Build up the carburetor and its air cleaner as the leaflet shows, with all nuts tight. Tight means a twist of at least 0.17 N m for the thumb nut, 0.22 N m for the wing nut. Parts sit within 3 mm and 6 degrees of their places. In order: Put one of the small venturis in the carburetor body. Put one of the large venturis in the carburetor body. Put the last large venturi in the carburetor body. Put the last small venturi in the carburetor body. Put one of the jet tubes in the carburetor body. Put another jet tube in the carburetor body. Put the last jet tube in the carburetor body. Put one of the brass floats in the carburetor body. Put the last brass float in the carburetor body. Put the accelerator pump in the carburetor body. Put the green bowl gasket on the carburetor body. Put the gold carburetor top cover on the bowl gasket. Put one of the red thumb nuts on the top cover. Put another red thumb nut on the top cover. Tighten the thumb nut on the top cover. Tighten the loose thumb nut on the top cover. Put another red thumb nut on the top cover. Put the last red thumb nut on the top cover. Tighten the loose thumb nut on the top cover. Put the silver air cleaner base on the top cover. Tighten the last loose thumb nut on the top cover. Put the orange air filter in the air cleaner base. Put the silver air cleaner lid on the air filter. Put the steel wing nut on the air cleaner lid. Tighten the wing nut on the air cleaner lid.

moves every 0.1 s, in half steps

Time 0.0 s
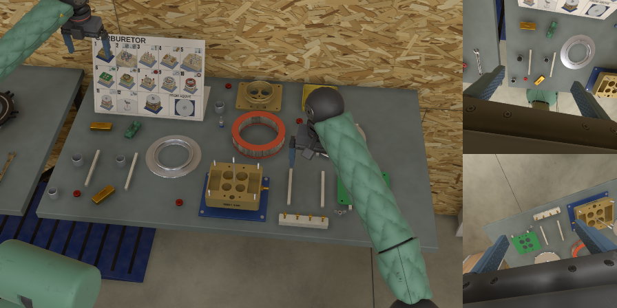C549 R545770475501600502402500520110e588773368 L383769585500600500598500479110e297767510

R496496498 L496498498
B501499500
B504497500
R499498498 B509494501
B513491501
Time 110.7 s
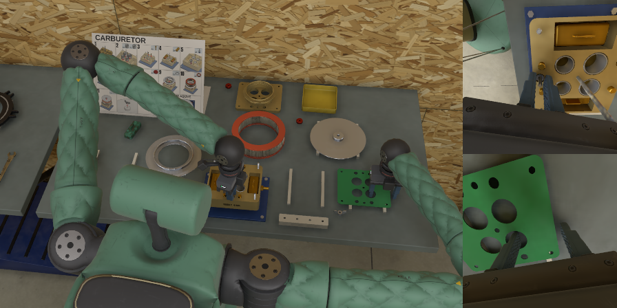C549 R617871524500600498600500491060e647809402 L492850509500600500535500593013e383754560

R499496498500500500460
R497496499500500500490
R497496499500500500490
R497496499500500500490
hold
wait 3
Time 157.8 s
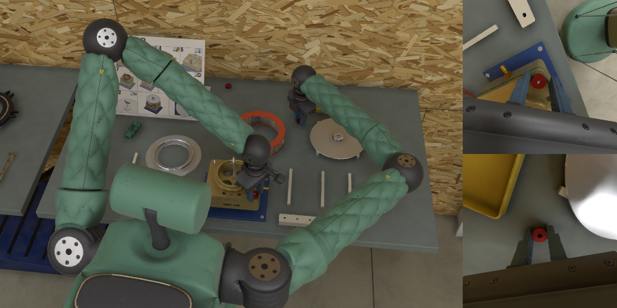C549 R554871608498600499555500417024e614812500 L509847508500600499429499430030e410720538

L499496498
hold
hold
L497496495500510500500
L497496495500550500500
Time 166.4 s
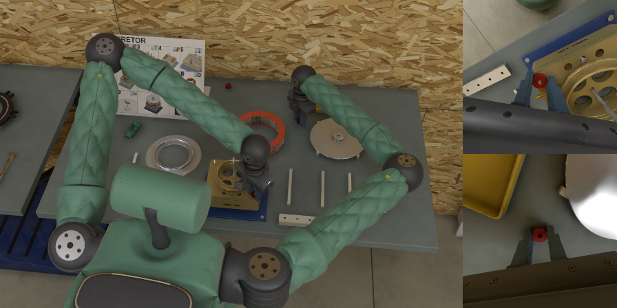C549 R554871608498600499555500417024e614812500 L510847508499600500438499579023e403746556

L499496496500620500500
L499496496497616499500e490562528
L498496494497616499500
L498496494498616501500
L500496493498618501500e498560523
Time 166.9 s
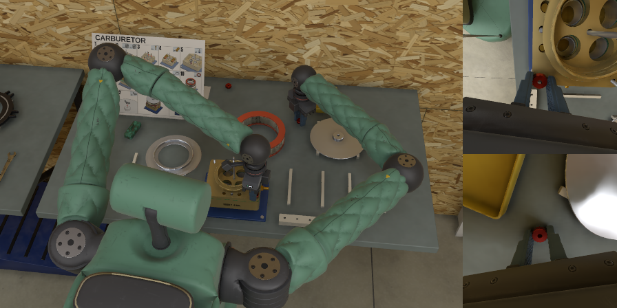C549 R554871608498600498555500417024e615812499 L510847507499600501538499593023e401760562

L500496493497618499500
L500496493497618499500e496558519
L498498494497618499500
L498498494497620499500e496552515
L498496494498620501500
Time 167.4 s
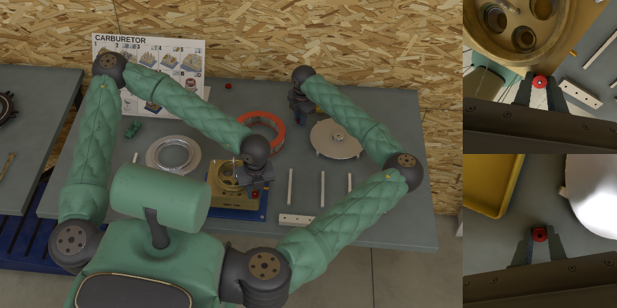C549 R554871608498600499555500417024e615812499 L509847507500600501599499514023e401770565

L500496493498620501500
L499496491498618501500e501548512
L499496491497618502500e498540511
L497496492498620501500e501544509
L497496492498620501500e499546510
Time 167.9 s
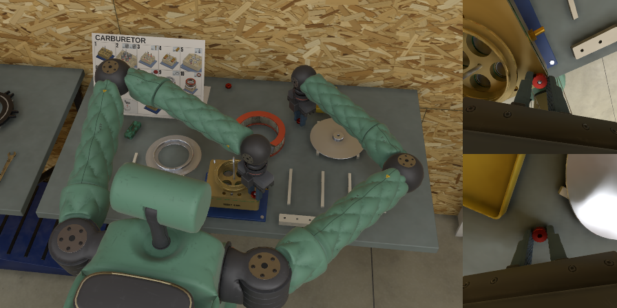C549 R554871608498600498555500417024e615812499 L509847508500600501569500428023e401779568

L497496495498616501500e498542508
L497496495498618501500
L497496495498618501514
L497496495498590501509
L498496497500542500500
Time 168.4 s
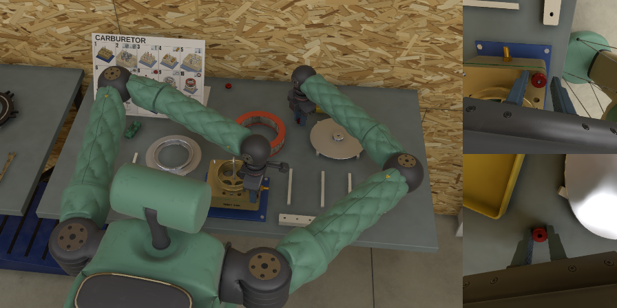C549 R554870608498600499555500417024e615812499 L509847508500600500468500405032e401787569

L497498499500484500500e497500499
L497498499500432500500
L499496498500400500500
L498496497500390500500e498482497
L498498497500388500500
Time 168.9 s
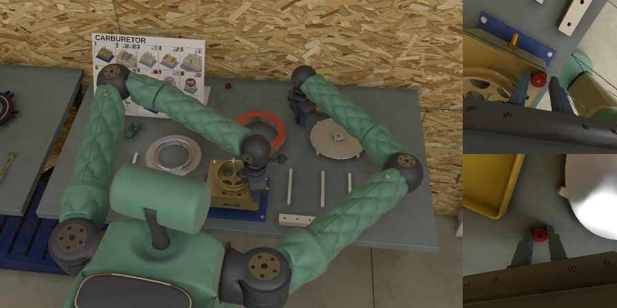C549 R554871608498600498555500417024e614812500 L509847507500600500524500403032e401783568

L497498499500390500500e495478496
L499498498500390500500
L497496499500390500500
L498498497500390500500e495478496
L496496498500390500500
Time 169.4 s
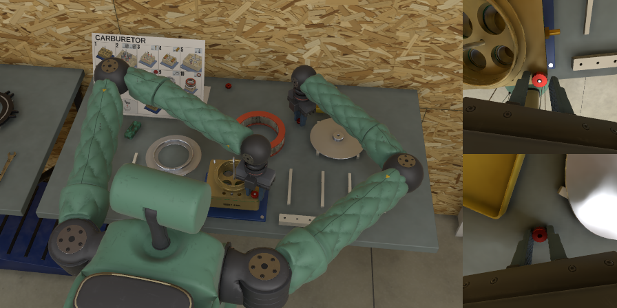C549 R554871608498600498555500417024e614812500 L509847507500600500594500467032e401775567

L498494497502388499500
L499496498502390499500e498476494
L499496498500388500500
L499498498500390500500e502474492
L497498499500392500500
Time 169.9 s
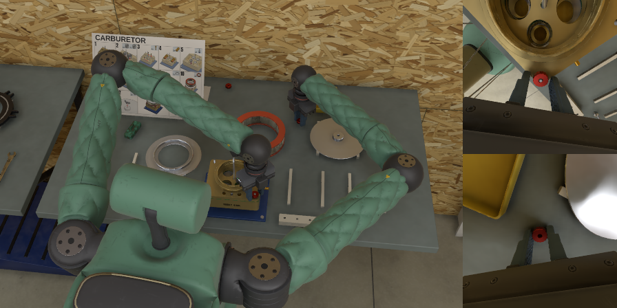C549 R554871608498600499555500417024e614812500 L510847506499600500579500561032e401766564

L499496498502390499500e501470490
L498496497502418499500
L498498497500462500500
hold
hold
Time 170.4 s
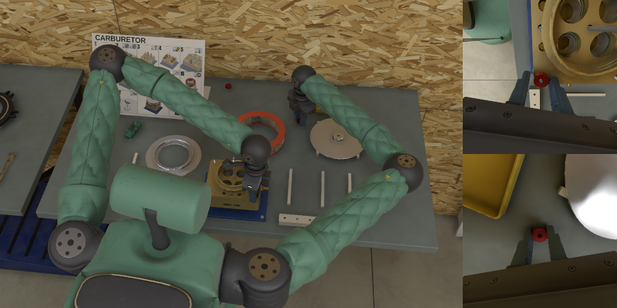C549 R554871608498600499555500417024e614812500 L510847507499600500533500594032e401760562

hold
hold
L498496497500500500468
hold
hold
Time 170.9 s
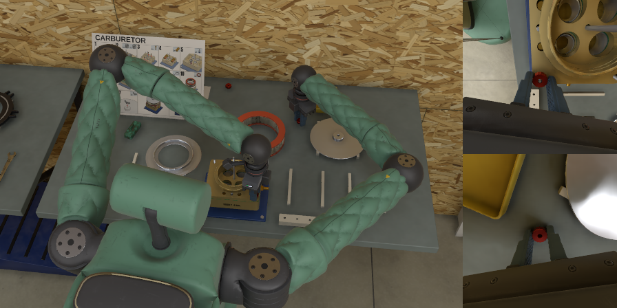C549 R554871608498600498555500417024e614812500 L510847507499600500533500594024e401760562

hold
L497498495499510498500
L497498495499548498500e497526509
L497496495500588500500
L497496495500608500500
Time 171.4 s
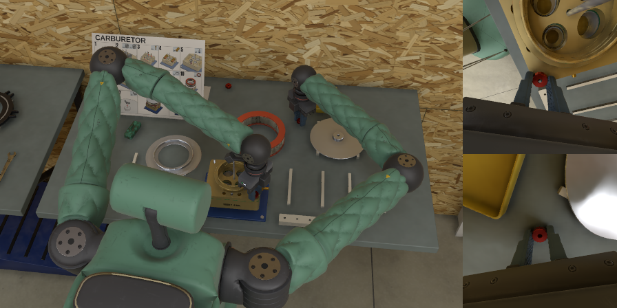C549 R554871608498600499555500417024e615812500 L510847507500600501569500573024e401763563

L497496495500610500500e497550517
L498496497500612500500
L498496497498612501500
L498496497498612501500e495544513
L499496498498610501500
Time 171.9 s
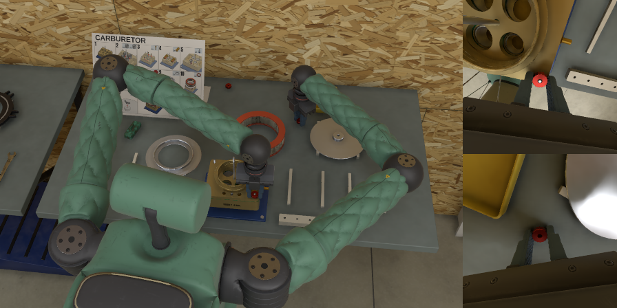C549 R554871608498600498555500417024e615812500 L509847507500600500598500482024e401773566

L499496498500612500500
L501496497499612498500e499546510
L501496497497610499500
L501496497498612501500e498536508
L499496496499612498500
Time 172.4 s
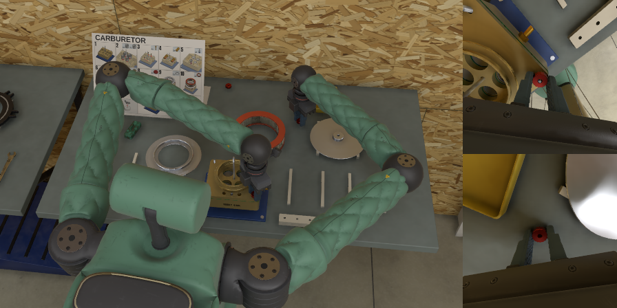C549 R554871608498600498555500417024e615812499 L508847508499600500539500408024e401781568

L499496496499606498500
L497498499500496500500e498510501
hold
hold
hold
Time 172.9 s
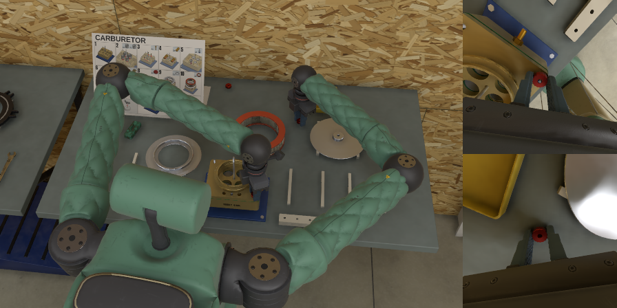C549 R554871608498600499555500417024e615812499 L508847508499600500532500405023e401782568

R497498499
hold
L499498498500508500500
L499498498500518500500
L496498498500528500500
L496498498500530500500
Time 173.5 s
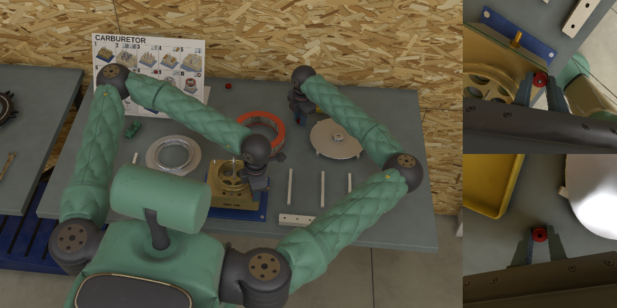C549 R554871608498600498555500417024e614812500 L508847508499600500519500402023e401783568

L496496498500530500500
L496496498500530500500
L496496498500522500500
hold
hold
